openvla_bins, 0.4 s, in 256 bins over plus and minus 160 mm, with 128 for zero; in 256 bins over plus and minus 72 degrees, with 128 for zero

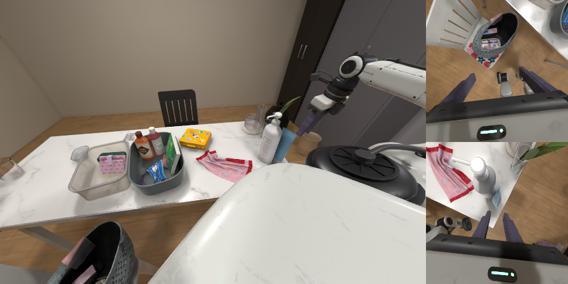R 381 -45 595, -9 64 76, 89 -29 35, 36. L -383 218 159, 0 77 63, 59 -51 62, 128. Camera 1312, 0 -78 -63

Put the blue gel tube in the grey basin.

112 137 171 128 128 128 72 128 128 128 128 128 128 255
